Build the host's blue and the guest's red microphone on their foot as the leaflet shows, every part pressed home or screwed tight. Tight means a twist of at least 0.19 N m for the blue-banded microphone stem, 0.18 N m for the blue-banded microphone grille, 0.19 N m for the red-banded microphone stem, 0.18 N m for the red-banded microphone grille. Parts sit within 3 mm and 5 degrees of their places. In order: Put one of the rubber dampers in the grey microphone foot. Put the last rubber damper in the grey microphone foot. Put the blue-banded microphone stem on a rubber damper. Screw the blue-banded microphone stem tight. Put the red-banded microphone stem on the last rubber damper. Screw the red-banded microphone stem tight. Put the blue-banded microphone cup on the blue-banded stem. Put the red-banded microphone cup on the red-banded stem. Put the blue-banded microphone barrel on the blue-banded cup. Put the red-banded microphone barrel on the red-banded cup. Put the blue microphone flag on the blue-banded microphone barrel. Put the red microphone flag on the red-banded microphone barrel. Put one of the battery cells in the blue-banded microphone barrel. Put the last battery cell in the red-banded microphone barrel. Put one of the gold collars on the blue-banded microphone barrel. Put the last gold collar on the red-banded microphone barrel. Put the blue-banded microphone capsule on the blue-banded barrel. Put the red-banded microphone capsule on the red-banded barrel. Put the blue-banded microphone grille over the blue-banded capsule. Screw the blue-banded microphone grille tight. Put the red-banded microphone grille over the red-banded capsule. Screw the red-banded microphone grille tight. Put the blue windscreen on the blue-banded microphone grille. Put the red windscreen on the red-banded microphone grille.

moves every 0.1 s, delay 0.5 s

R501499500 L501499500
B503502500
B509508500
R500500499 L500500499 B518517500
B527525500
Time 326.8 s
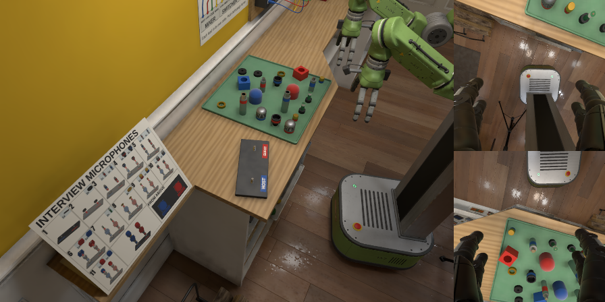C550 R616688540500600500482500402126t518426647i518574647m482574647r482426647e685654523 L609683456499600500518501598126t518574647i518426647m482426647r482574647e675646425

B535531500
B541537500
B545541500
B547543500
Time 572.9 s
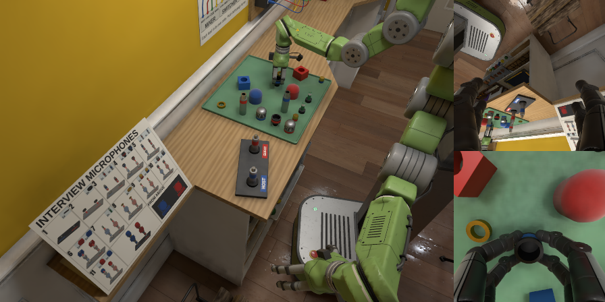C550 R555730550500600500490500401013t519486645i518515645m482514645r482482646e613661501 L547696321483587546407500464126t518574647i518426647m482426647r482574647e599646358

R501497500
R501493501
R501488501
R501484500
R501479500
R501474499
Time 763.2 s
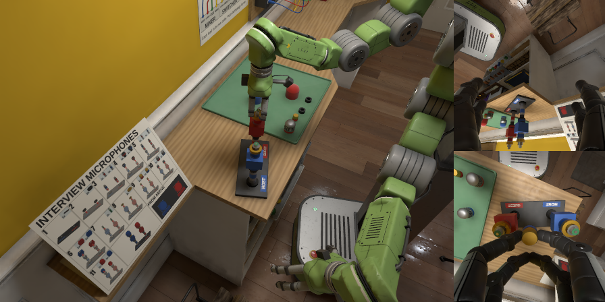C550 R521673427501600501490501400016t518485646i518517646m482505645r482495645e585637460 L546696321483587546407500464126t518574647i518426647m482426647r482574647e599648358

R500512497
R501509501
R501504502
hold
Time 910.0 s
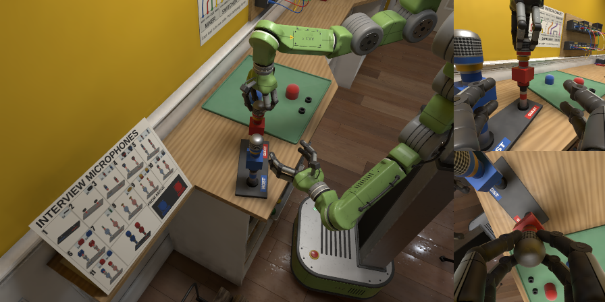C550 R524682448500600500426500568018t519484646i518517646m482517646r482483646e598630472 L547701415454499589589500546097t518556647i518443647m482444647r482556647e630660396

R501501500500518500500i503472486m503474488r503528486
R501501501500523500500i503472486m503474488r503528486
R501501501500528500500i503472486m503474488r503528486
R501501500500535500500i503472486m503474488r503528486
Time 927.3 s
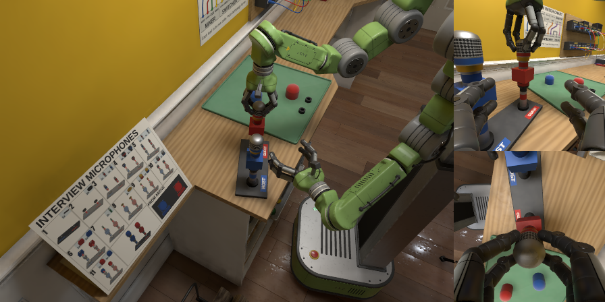C550 R524683448500600499401500517025t519480646i518520646m482521646r482479646e593649470 L547700415454499589589500546100t518558647i518443647m482443647r482557647e630660396

R502498501500481500500i500499500m500499500 L502500505
R501499500500471500500e504489501 L503499508500501500500
R501499500500462501500e505484501 L504499511
R501499500500456501500 L503500514500501500500
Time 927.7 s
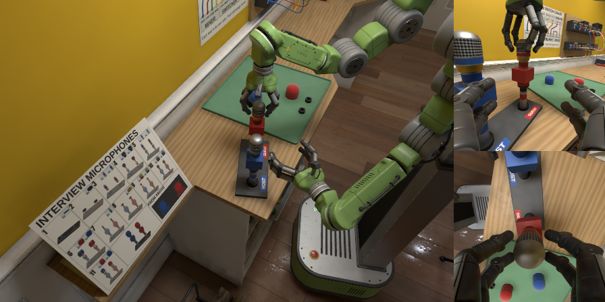C550 R524683448500600499401500517044t518471646i518530646m482530646r482470647e593649470 L547700415454499589589500546100t518558647i518443647m482443647r482557647e630660396

R502500501500452500500 L502500515
R501500501500451500500 L501499515
R500499501500451500500 L500500515
R501499501500451500500 L498500516
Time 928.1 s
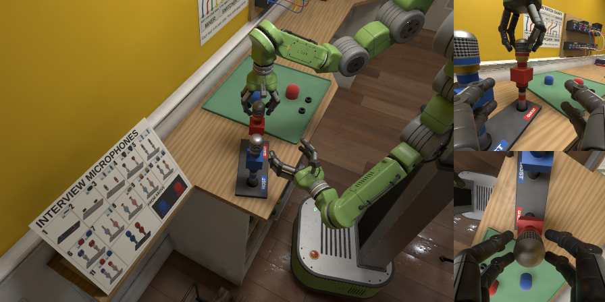C550 R524683448500600500401500483043t518470647i518530647m482530646r482470646e594645471 L548700418454499589589499546100t518558647i518443647m482443647r482557647e632660396

R502499500500451500500 L497499515
R501499500500450500500 L496499515
R501500500500450500500 L495499514500499501500
R501500500500451501500e503490501 L493499514500498500500
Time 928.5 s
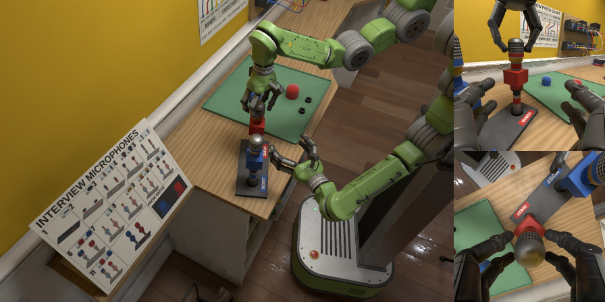C550 R524683448500600500437500423043t518470647i518530647m482530646r482470646e595642471 L548700424455499589589499545100t518558647i518443647m482443647r482557647e635659395

R502500500500451501500 L493499513500497500500
R502499500500450500500 L493499513500497500500
R501499501500450500500 L492500513500497500500
R501499501500451500500 L490500512500496500500
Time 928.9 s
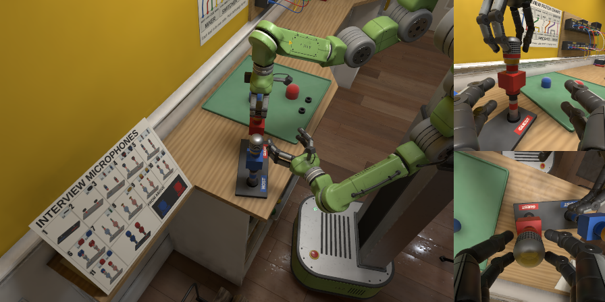C550 R525683448501600500506500400043t518470647i518530647m482530646r482470646e595639471 L546700431455499589589499545100t518558647i518443647m482443647r482557647e637659392

R501499500500451500500 L490500510500495500500
R501499500500450500500 L489499509500494500500
R501499500500450500500 L489499508500493500500
R501499500500451500500 L488499506499493500500
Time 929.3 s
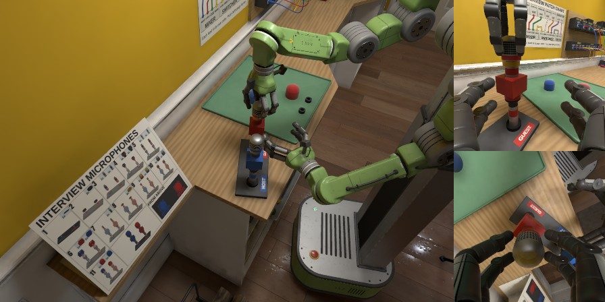C550 R525683448500600500572500430043t518470647i518530647m482530646r482470646e597635471 L542700437452499588588499548100t518558647i518443647m482443647r482557647e637660388

R501499500500450501500 L487500506499493500500
R501499500500450501500 L487499506500494500500
R501500501500451500500 L488500507500495500500
R501500501500451500500 L488500508500496500500
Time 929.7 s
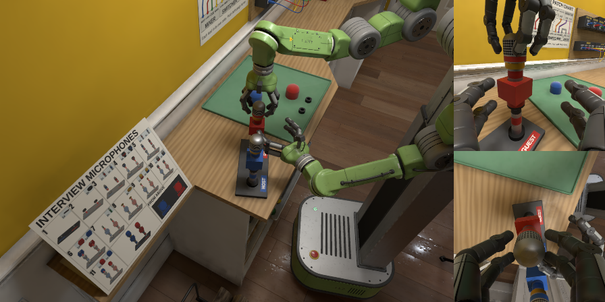C550 R525683449501600500600499497043t518470647i518530647m482530646r482470646e597632471 L537700441445499584584499555100t518558647i518443647m482443647r482557647e636660385

R502499500500450500500 L489500509
R501499500500450500500 L492499508
R501499500500450500500 L495499507
R501499501500451500500 L497499505
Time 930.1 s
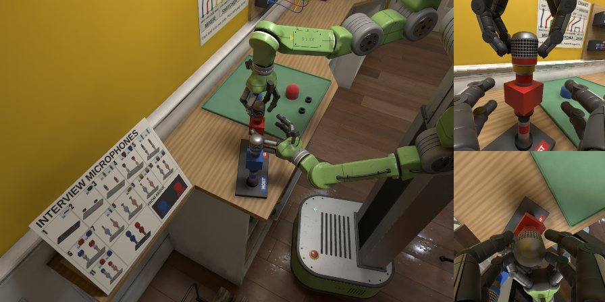C550 R524683449500600501575500566043t518470647i518530647m482530646r482470646e597629472 L531700443438499578578499562100t518558647i518443647m482443647r482557647e634661383

R502499501500452500500e500498501 L499499503
R501499500499455500500
R501500500499461500500
R501500501500470500500
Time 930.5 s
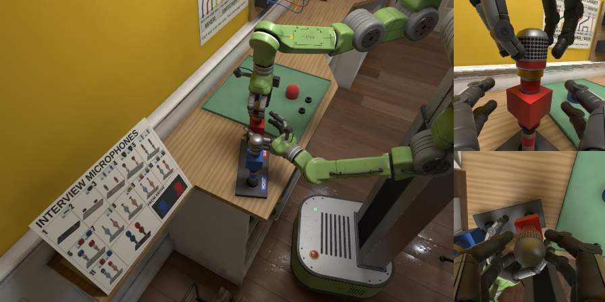C550 R524683449500600500511500599043t518470647i518530647m482530646r482470646e598625472 L526701447436499577577499564100t518558647i518443647m482443647r482557647e630662383

R501499501500479500500
R501499500500489500500
hold
hold
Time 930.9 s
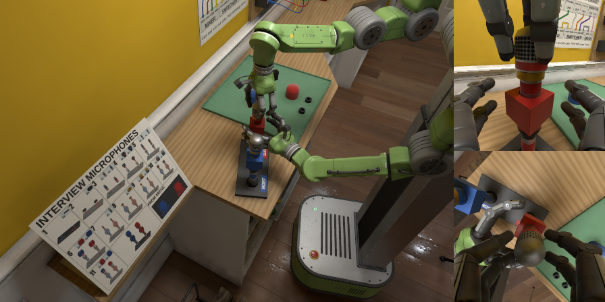C550 R524683448500600500445500584043t518470647i518530647m482530646r482470646e598624472 L525700448436499577577499564100t518558647i518443647m482443647r482557647e630662383

hold
hold
hold
R501500500 L502500501
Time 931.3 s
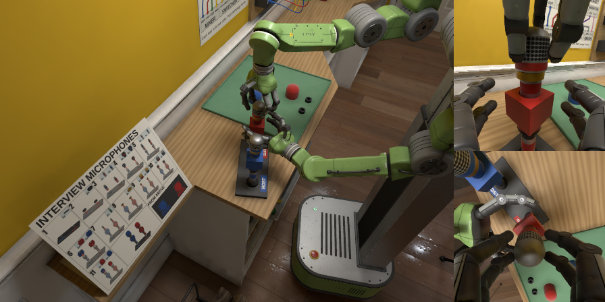C550 R524683448500600500425500566043t518470647i518530647m482530646r482470646e598623472 L525700448436499577577499564100t518558647i518443647m482443647r482557647e630662383

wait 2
Rt500501500i500499500m500499500r500501500 Lt500498500m500501500
Rt500505500i500495500m500495500r500505500 Lt500494500i500504500m500505500r500496500
hold
Rt500505500i500495500m500495500r500505500 Lm500505500r500496500
Rt500505500i500495500m500495500r500505500 Li500504500m500505500r500496500
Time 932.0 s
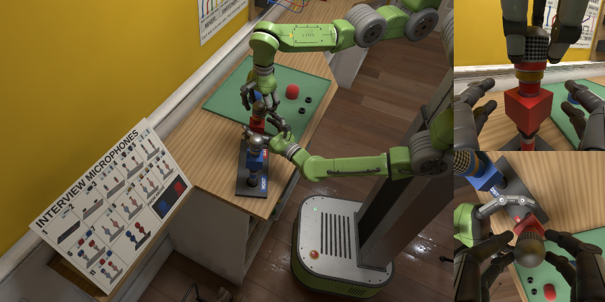C550 R524683448500600500425500567043t518471647i518529647m482529646r482471646e598623472 L525701448436499577577499564099t518558647i518443647m482443647r482557647e630662383

Rt500505500i500495500m500495500r500505500 Li500504500m500505500r500496500
Rt500505500i500495500m500495500r500505500 Lt500499500m500505500r500496500
Rt500505500i500495500m500495500r500505500 Lt500497500i500504500m500505500r500495500
Rt501500500i500495500m500501500r500505500 Li500504500m500505500r500495500
Rt500505498i500492497m500492497r500507497 Lt500496500i500504500m500505500r500495500
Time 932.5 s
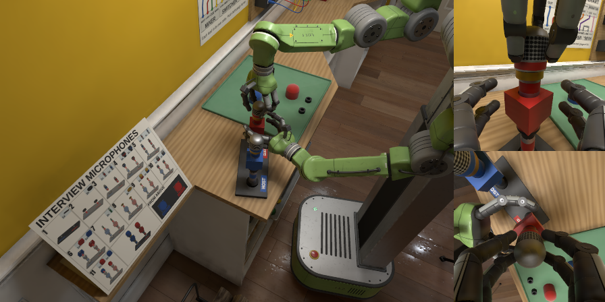C550 R524683448500600500425500567031t518477646i518524647m482524646r482476646e598623472 L525701448436499577577499564090t518552647i518447647m482448647r482553647e630662383

Rt500512495i500482493m500481493r500518493 Li500504500m500505500r500495500
Rt500520492i500472487m500471487r500527487 Lt500497500i500504500m500505500r500495500
Rt500519492i500472487m500472487r500528487 Lt500497500i500504500m500505500r500495500
Ri500473487 Lt500496500i500505500m500499500r500501500
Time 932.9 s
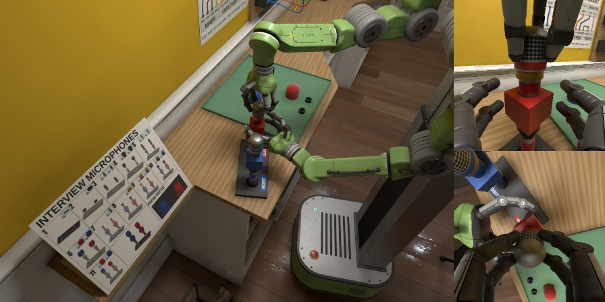C550 R524683448500600500425500567023t518481647i518520647m482521647r482480647e598623472 L525701448436499577577499564083t518550647i518451647m482454647r482548647e630662383

Li500505500m500499500r500501500
Lt500496500i500505500
Lt500496500i500505500
Lt500496500i500505500
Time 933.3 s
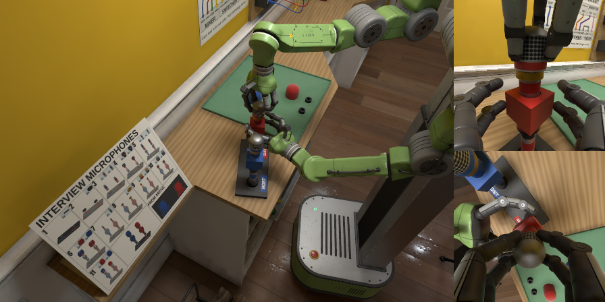C550 R524683448500600500425500567018t519484646i518517646m482518646r482482646e598623472 L525701448436499577577499564075t518546647i518456647m482457647r482544647e630662383

Lt500496500i500505500
Lt500495500i500505500
Lt500495500i500505500
Lt500494500i500505500
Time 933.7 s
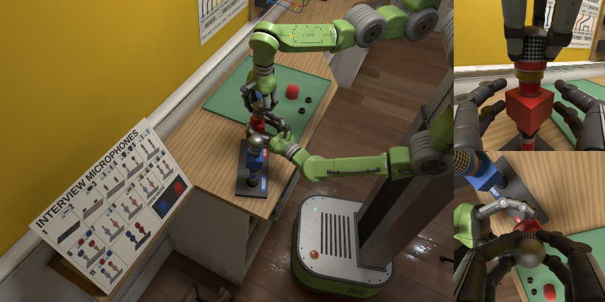C550 R524683448500600500425500567017t519484646i518517646m482518646r482483646e598623472 L525701448436499577577499564065t518542647i518461647m482456647r482545647e630662383

Lt500494500i500506500
Lt500494500i500506500
Lt500494500i500506500
Lt500493500i500506500
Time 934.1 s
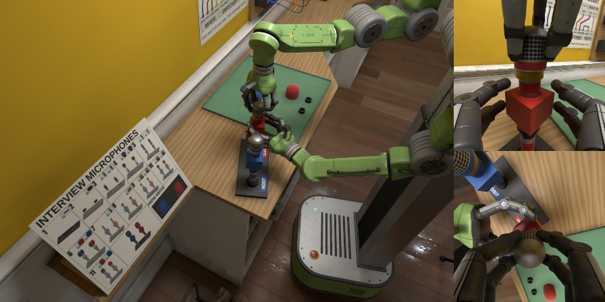C550 R524683448500600500425500567017t519484646i518517646m482518646r482483646e598623472 L525701448436499577577499564054t518536647i518467647m482456647r482545647e630662383

Lt500493499i500506500
Lt500493500i500506500
Lt500494500i500506500
Lt500494500i500501500
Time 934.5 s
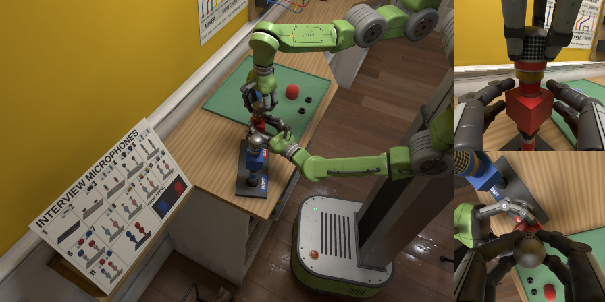C550 R524683448500600500425500567017t519484646i518517646m482518646r482483646e598623472 L525701448436499577577499564040t518529647i518473647m482456647r482545647e630662383

Lt500494498i500509497m500508500r500492500
Lt500487494i500521491m500521497r500479497
Lt500480491i500531485m500532493r500468494
Rt499517492i501473487m501474488r501527487 Lt500479491i500531485m500531493r500468494
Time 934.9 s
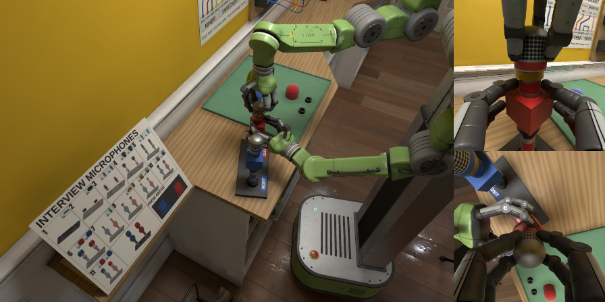C550 R524683448500600500425500567017t519484646i518517646m482518646r482483646e598623472 L525701448436499577577499564027t518521647i518479648m482456647r482545647e630662383

Ri501473487m501474488r501527487 Lt500476490i500534485m500523494
Ri501473487m501474488r501527487 Lm500522494
Ri501473487m501474488r501527487 Lt500477490i500533485
Ri501473487m501474488r501527487
Ri501473487m501474488r501527487
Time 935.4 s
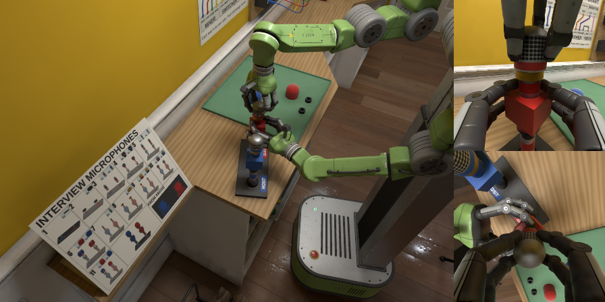C550 R524683448500600500425500567017t519484646i518517646m482518646r482483646e598623472 L525701448436499577577499564023t518519646i518480646m482469645r482532645e630662383

Ri502473487m502474488r502527487
Ri502473487m502474488r502527487
Ri502473487m502474488r502527487
Ri502473487m502474488r502527487
Rt498517492i502473487m502474488r502527487
Ri502473487m502474488r502527487
Ri502473487m502474488r502527487
Ri502473487m502474488r502527487
Ri502473487m502474488r502527487
Ri502473487m502474488r502527487
Ri502473487m502474488r502527487
Ri502473486m502474488r502527487
Ri502473486m502474488r502527487
Ri502473487m502474488r502527487
Ri502473487m502474488r502527487
Ri502473487m502474488r502527487
Ri502473487m502474488r502527487
R501498500i502473487m502474488r502527487
Ri502473487m502474488r502527487
Ri502473487m502474488r502527487
Ri502473487m502474488r502527487
Ri502473487m502474488r502527487
R501498500500501501500i502473487m502474488r502527487
R501499500500507501500i502473487m502474488r502527487
R502499500500514500500i502474487m502474488r502527487
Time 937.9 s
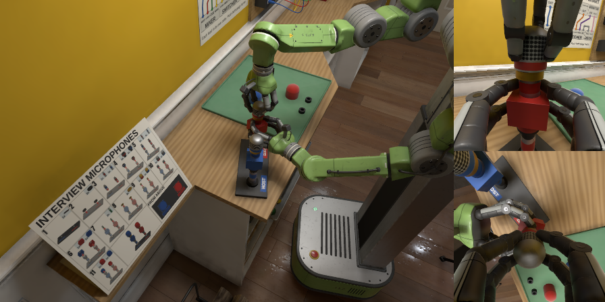C550 R524683448500600500426500567017t519484646i518517646m482518646r482483646e598623472 L525701448436499576576499564023t518519647i518480647m482469645r482532646e630662383

R501500500500522500500i502474487m502474488r502527487
R501500500500529500500i502473487m502474488r502527487
R502501500500537500500i502473487m502474488r502527487
R501501500500542500500i502473487m502474488r502527487
R501501500500544500500i502473487m502474488r502527487
R502501500500544500500i502473487m503474488r502527487
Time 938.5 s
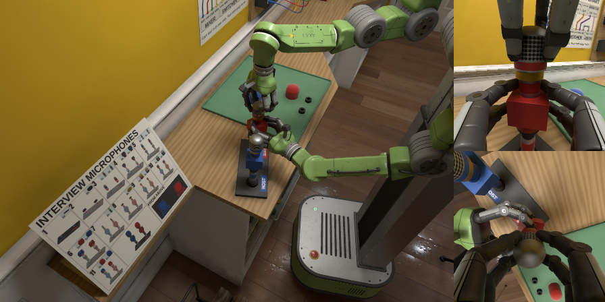C550 R524683448500600500436500577017t518484646i518517646m482518646r482483646e598624472 L525701448436499576576499564023t518519647i518480647m482469645r482532646e630662383

R502501500500544500500i502473487m503474488r502527487
R501501500500544500500i503473487m503474488r503527487
R501501500500544500500i503473487m503474488r503527487
R502501500500545500500i503473487m503474488r503527487
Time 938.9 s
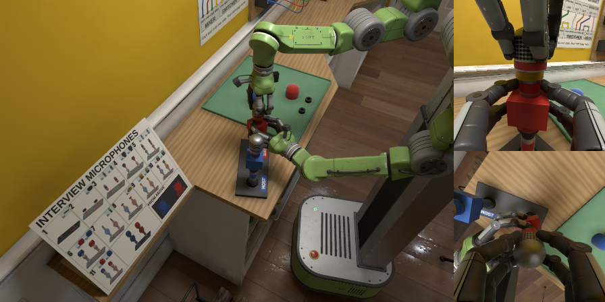C550 R524683448500600500487500599017t518484646i518517646m482518646r482483646e597627472 L525701448436499576576499564023t518519647i518480647m482469645r482532646e630662383

R502501500500544500500i503473487m503474488r503527487
R501501500500544500500i503473487m503474488r503527487
R501501500500544500500i503473487m503474488r503527487
R502501500500544500500i503473487m503474488r503527487
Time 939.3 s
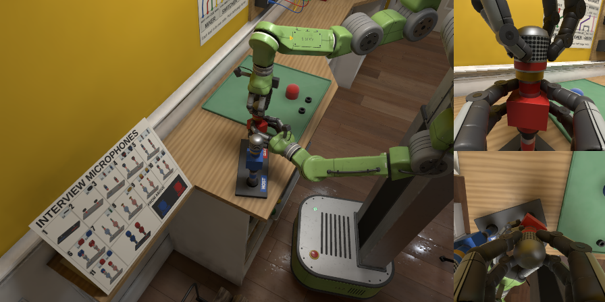C550 R524683449500600500551500586017t518484646i518517646m482518646r482483646e597631472 L525701448436499576576499564023t518519647i518480647m482469645r482532646e630662383

R502501499500545500500i503473487m503474488r503527487
R501501500500545499500i503473487m503474488r503527487
R501501500500544499500i503473487m503474488r503527487
R501501499500543500500i503473487m503474488r503527487
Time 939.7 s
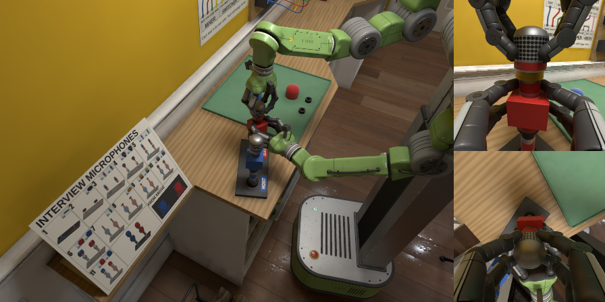C550 R524683449500600500593500537017t518484646i518517646m482518646r482483646e597634472 L525701448436499576577499564023t518519647i518480647m482469645r482532646e630662383

R502501499500541500500i503473487m503474488r503527487
R501500500500537500500i503473487m503474488r503526487
R501500500500534500500i503473487m503474488r503527487
R501501500500531500500i503473487m503474488r503527487
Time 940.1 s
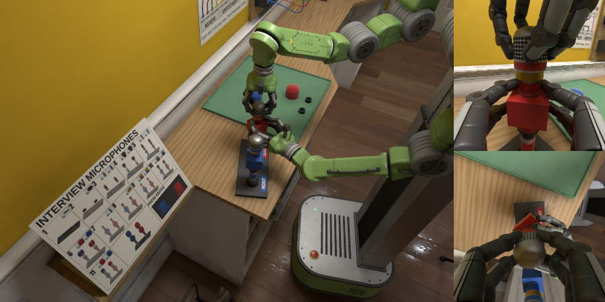C550 R525683449500600500596500471017t518484646i518517646m482518646r482483646e596637471 L525701448436499576576499564023t518519647i518480647m482469645r482532646e630662383

R501501499500527500500i503473487m503474488r503527487
R501500500500523500500i503473487m503474488r503527487
R501500500500521500500i503473487m503474488r503527487
R501501500500519500500i503473487m503474488r503527487
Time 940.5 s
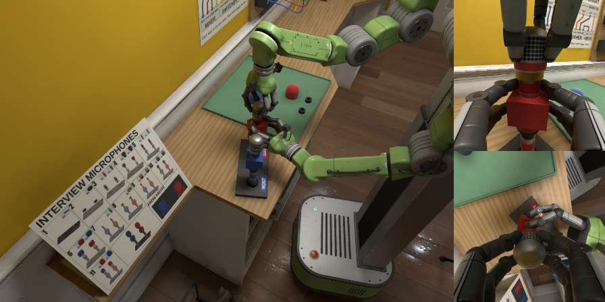C550 R525683448500600500564500423017t518484646i518517646m482518646r482483646e596640471 L525701448436499576576499564023t518519647i518480647m482469645r482532646e630662383

R501501499500517500500i503473487m503474488r503527487
R501500500500516500500i503473487m503474488r503527487
R501500500500514500500i503474487m503474488r503527487
R501500500500512500500i503473487m503474488r503527487
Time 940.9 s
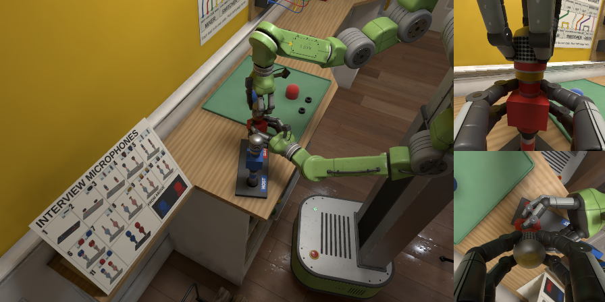C550 R525683448500600500529500404017t518484646i518517646m482518646r482483646e595642471 L525701448436499577577499564023t518519647i518480647m482469645r482532646e630662383

R501500500500511500500i503473487m503474488r503527487
R501501500500511500500i503473487m503474488r503527487
R501501500500512500500i503473487m503474488r503527487
R501500500500512500500i503474487m503474488r503527487
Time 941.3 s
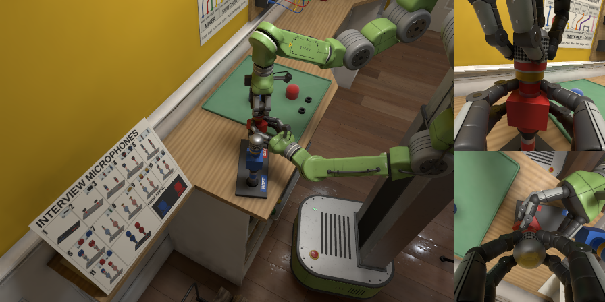C550 R525683448500600500504500400017t518484646i518517646m482518646r482483646e595643471 L525701448436499577577499564023t518519647i518480647m482469645r482532646e630662383

R501500500500512500500i503474487m503474488r503527487
R501500500500512500500i503473487m503474488r503527487
R501500500500512500500i503473487m503474488r503527487
R501501500499511500500i503474487m503474488r503527487
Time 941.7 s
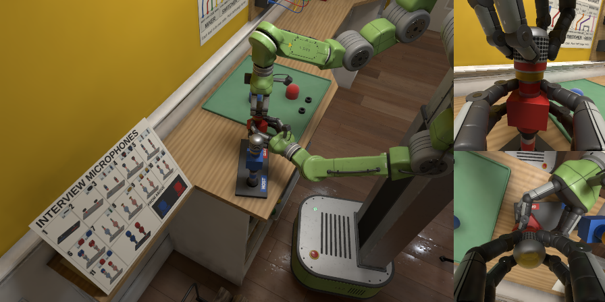C550 R525683448500600500487500401017t518484646i518517646m482518646r482483646e595643471 L525701448436499576577499564023t518519646i518480647m482469645r482532646e630662383

R501501500500511500500i503474487m503474488r503527487
R501500500500512500500i503474487m503474488r503527487
R501500500500512500500i503474487m503474488r503527487
R501500500500512500500i503474487m503474488r503527487
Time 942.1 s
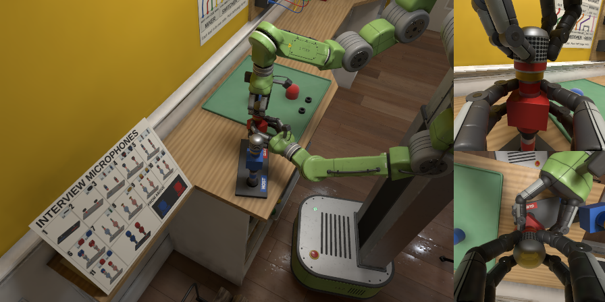C550 R525683448501600500469500405017t518484646i518517646m482518646r482483646e594644471 L525701448436499577577499564023t518519647i518480647m482469645r482532646e630662383

R501500500500512500500i503474487m503474488r503527487
R501500500500512501500i503474487m503474488r503527487
R501501500500512501500i503474487m503474488r503527487
R501500500500511500500i503474487m503474488r503527487
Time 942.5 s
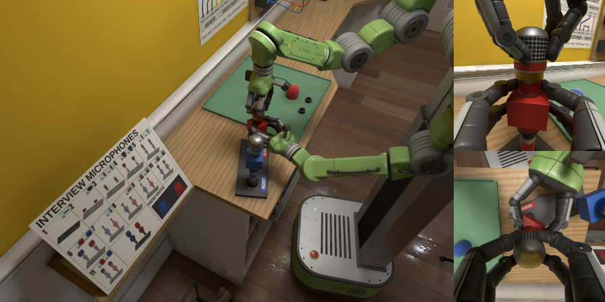C550 R525683448501600500452500412017t518484646i518517646m482518646r482483646e594645471 L525701448436499577577499564023t518519647i518480647m482469645r482532646e630662383

R501500500500511500500i503474487m503474488r503527487
R501500500500512500500i503474487m503474488r503527487
R501500500500512500500i503474487m503474488r503527487
R501501500500512500500i503474487m503474488r503527487
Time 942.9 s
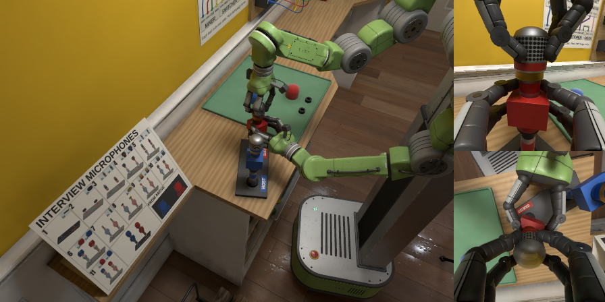C550 R524683448500600500437500422017t518484646i518517646m482518646r482483646e594646471 L525701448436499577577499564023t518519646i518480647m482469645r482532646e630662383

R501500500499512500500i503474487m503474488r503527487
R501500500499512500500i503474487m503474488r503527487
R501500500500512500500i503474487m504474488r503527487
R501500500500512500500i503474487m504474488r503527487
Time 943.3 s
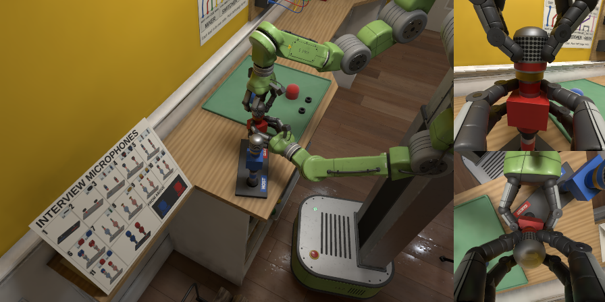C550 R524683448500600500425500434017t518484646i518517646m482518646r482483646e594646470 L525701448436499577577499564023t518519647i518480647m482469645r482532646e630662383

R501500500500512500500i504474487m504474488r503527487
R501500500500512500500i504474487m504474488r504527487
R501500500500511500500i504474487m504474488r504527487
R501500500500511500500i504474487m504474488r504527487
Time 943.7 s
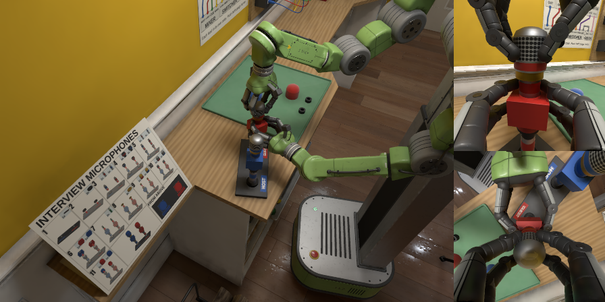C550 R524683448500600500414500449017t518484646i518517646m482518646r482483646e594647470 L525701448436499577577499564023t518519647i518480647m482469645r482532646e630662383

R501500500500512501500i504474487m504474488r504527487
R501500500500512501500i504474487m504474488r504527487
R501500500500512500500i504474487m504474488r504527487
R501500500500512500500i504474487m504474488r504527487
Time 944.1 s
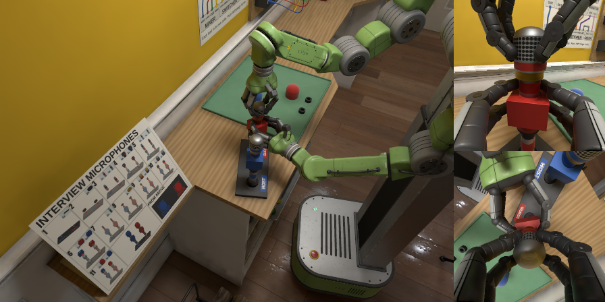C550 R524683448500600500406500465017t518484646i518517646m482518646r482483646e593648470 L525701448436499577577499564023t518519646i518480647m482469645r482532646e630662383

R501500500500512500500i504474487m504474488r504527487
R501500500500512500500i504474487m504474488r504527487
R501500500500512500500i504474487m504474488r504527487
R501500500500512500500i504474487m504474488r504527487
